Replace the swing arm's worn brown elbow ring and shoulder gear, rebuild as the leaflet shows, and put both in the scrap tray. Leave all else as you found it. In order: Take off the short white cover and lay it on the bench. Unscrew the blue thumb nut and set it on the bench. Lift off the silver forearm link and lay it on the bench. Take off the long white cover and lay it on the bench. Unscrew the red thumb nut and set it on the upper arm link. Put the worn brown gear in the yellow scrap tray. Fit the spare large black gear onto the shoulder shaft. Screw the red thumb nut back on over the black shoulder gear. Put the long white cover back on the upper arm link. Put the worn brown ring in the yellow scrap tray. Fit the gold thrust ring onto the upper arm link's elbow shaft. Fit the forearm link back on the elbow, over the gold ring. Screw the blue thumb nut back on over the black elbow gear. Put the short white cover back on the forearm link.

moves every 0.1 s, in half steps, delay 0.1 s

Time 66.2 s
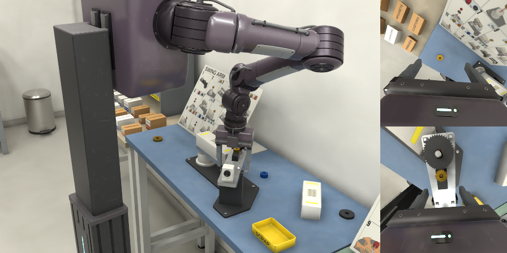C523 R531653537500600500596500473078e574548488 L476624669500600500586500449110e412530643

hold
R501500496501500498460
R499500497502500501460
R499500497502500501490
R499500497501500498490
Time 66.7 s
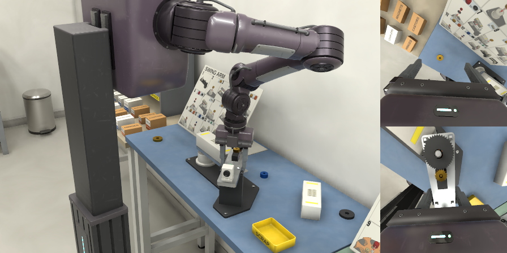C523 R531653537499600500596501473056e575548488 L476624669500600500586500449110e412530643

R499500497501500498490
R499500497502500501500
hold
hold
hold
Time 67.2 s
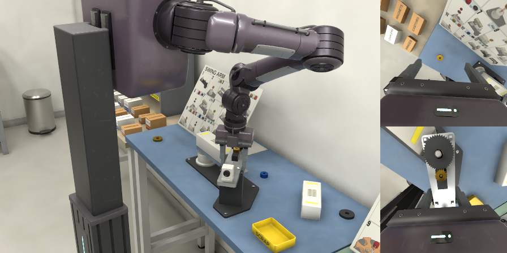C523 R531653537500600500596500473055e575548488 L476624669500600500586500449110e412530643

hold
R501484498
R501466498
R499456497
R499452497
R499454497
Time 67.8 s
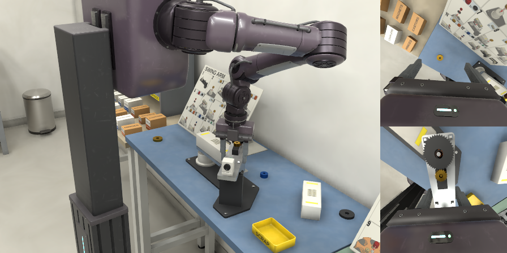C523 R531645537500600500596500473055e575544486 L476624669500600500586500449110e412530643

R499456497
R501456498e502470501
R507458498
R534468500
R564484500
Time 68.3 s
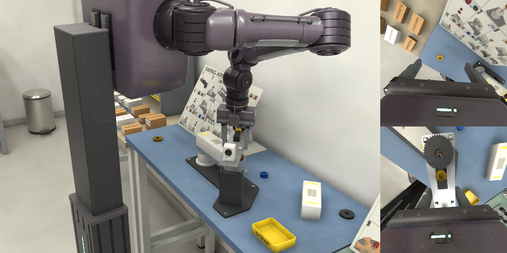C523 R535634537500600500596500473055e576537483 L476624669500600500586500449110e412530643

R587504500
R599522503
R601536503
R592546504e500508496
R576562502
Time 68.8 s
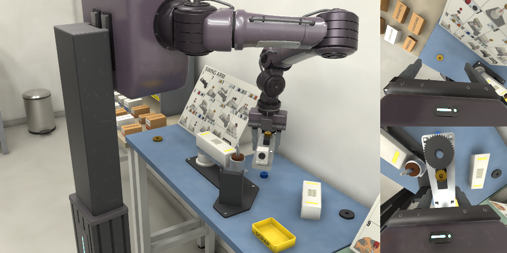C523 R561642538499600500596501473055e576537475 L476624669500600500586500449110e412530643

R557578502
R535592498
R517598500
R503598497
R496590499
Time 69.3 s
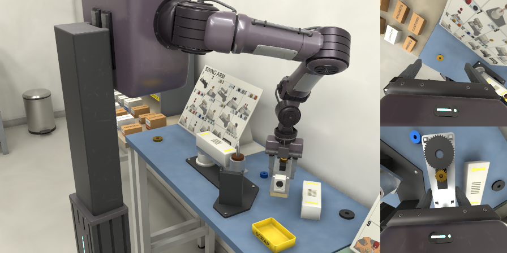C523 R571666539499600500596501473055e575547480 L476624669500600500586500449110e411530643

R496566499
R496540499
R496516499
hold
hold
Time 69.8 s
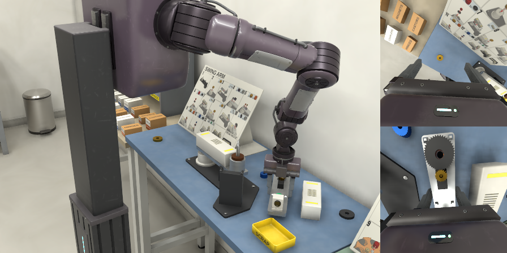C523 R570680539500600500596500473055e572557486 L476624669500600500586500449110e411530643

hold
hold
R500506500
R500514500
R497514497
R500514496500500500514
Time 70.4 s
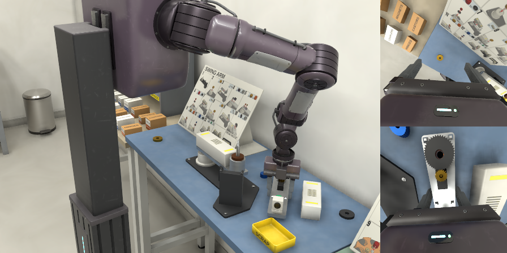C523 R570682539500600500596500473055e572558487 L476624669500600500586500449110e411530643

hold
R499498497
hold
hold
hold
R499500497
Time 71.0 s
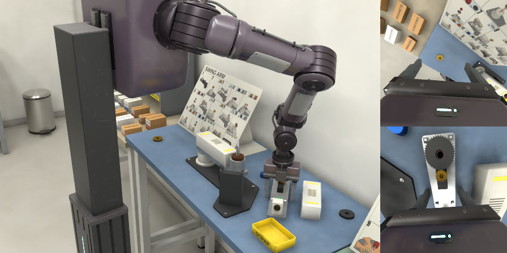C523 R570684539500600500596500473069e571559487 L476624669500600500586500449110e412530643

hold
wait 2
R499474497 L503500491500504500468
R499448497e512466490 L506502483500510500500
R501430496e514458484 L512502474500516500500
R500422494500500500508e513454475 L515506465500522500500
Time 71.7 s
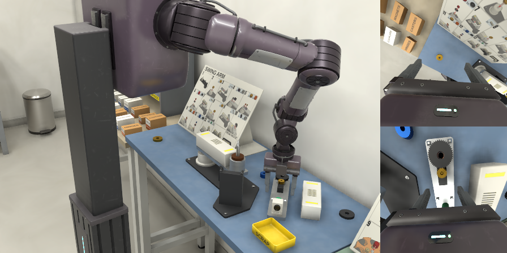C523 R570674539500600500596500473069e574553484 L478625666500600500582500443102e412530643

R499418478e512450462 L521508454500530500500
R501420458 L524510447500536500500
R501432434 L525510445500536500500
R501442417 L526510446500536500500
R499446410 L526510446501536498500
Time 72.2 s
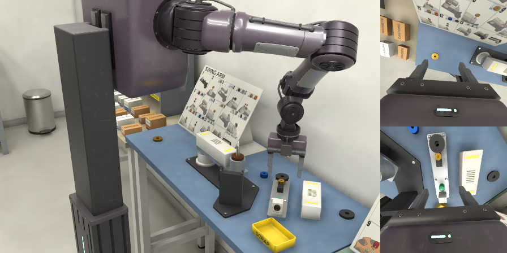C523 R570655529500600500596500473077e575542471 L484628654499600500562500422078e416529644

R501446411 L526512446501536498500
R501446411 L526512446500536500500
R500446415 L526512448500536500500
R500452425 L526512448500536500500
R499462438 L526510448500538500500
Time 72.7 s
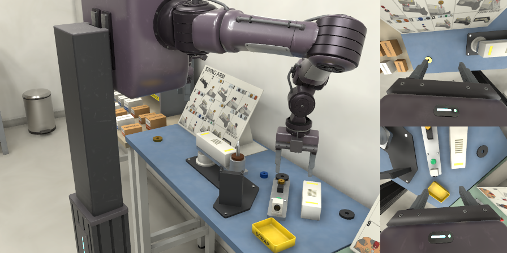C523 R571639503500600501596500473077e563534438 L492632638499600500528500404078e427529646

R500476460 L525512450500536500500
R499486478 L525512450500536500500
R499494491 L527512450498536499500e549496501
R499498497 L525512450498536499500e556496497
L526512448501536498500
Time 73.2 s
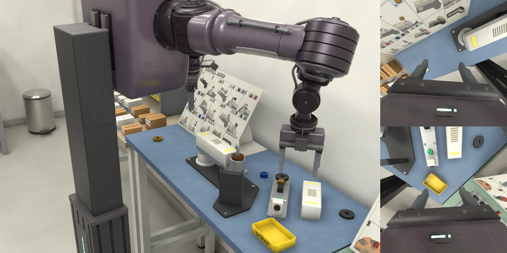C523 R571636497500600500596500473077e558534431 L499635625499600500496500400078e438529647

L524512447501536498500
L523512449500536500500
L525512450500536500500
L525512450498536499500
L526512448498536499500
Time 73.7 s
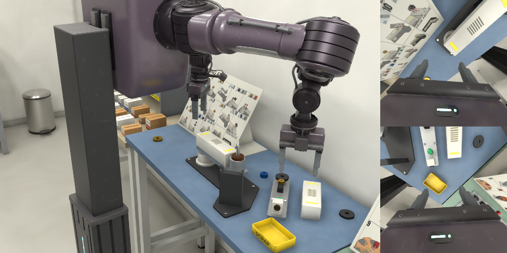C523 R571635497500600500596500473077e558534431 L507639611500600501461500408078e453530645

L526512448500538500500
L525512450500538500500
L523512449500536500500e558502475
L523512449501536498500
L524510451501536498500
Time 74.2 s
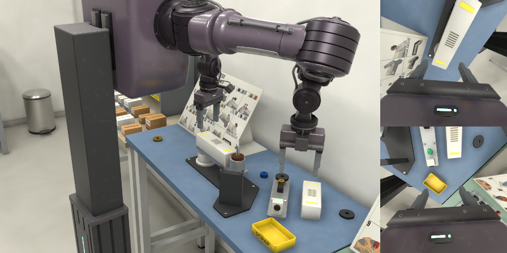C523 R571636497500600500596500473077e558534431 L515643596499600501431500428078e469532639

L524510453498532499500
L517508466498524499500
L508506477500518500500
L503502486500510500500
L501500492500506500500
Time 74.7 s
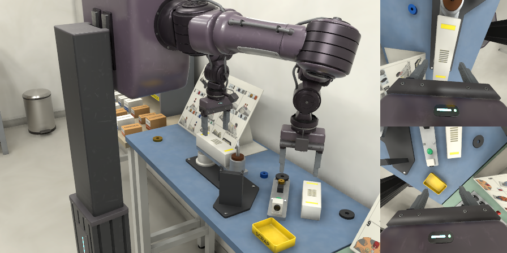C523 R571636497500600500596500473077e558534431 L520645586500600501415500447078e480534632

L500500494
L500502496500504500500
L500500496
L499500497498502499500
hold
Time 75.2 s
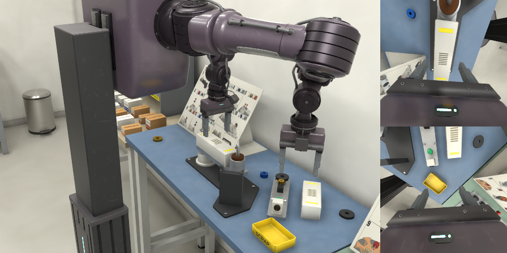C523 R571635497500600500596500473077e558534431 L521646584500600500413500450078e482534631

hold
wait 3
R495498502 L497498503
L494500504
L495500502
hold
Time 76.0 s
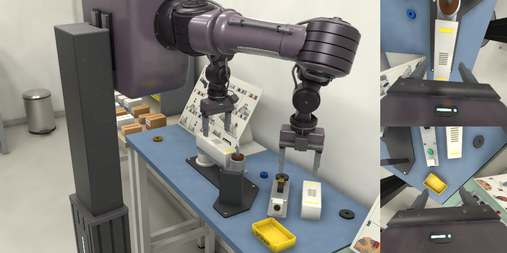C523 R571635497500600500596500473077e558534432 L521646585500600500413500450078e481534632

hold
L497522501
L499546502
L498556499501502498500
L498554499
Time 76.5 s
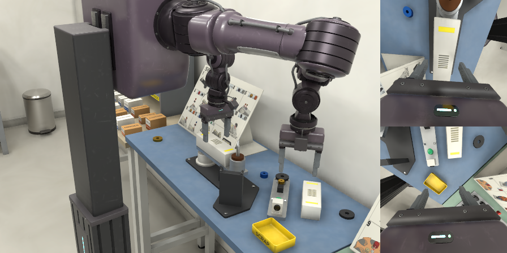C523 R571635497500600500596500473077e558534432 L521653585500600500413500450078e482538631

L497544501
L497530501
L496514500e499518497
hold
L497498501
